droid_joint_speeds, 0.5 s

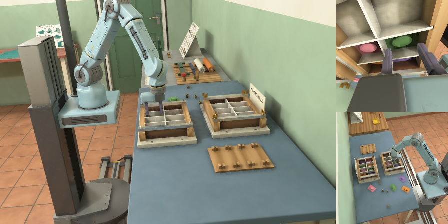R joints 33 32 -9 115 -1 39 32, 410 -295 73, 1 0 -100, -100 1 -1, 50. Torso joints 530. Base. Camera 404 -1569 603, 3 92 -39, 100 -6 -7

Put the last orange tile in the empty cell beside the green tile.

[-0.42, -0.29, -0.16, 0.29, 0.04, 0.00, 0.58, 0.19, 0.000, 0.000, 0.000, 0.000]
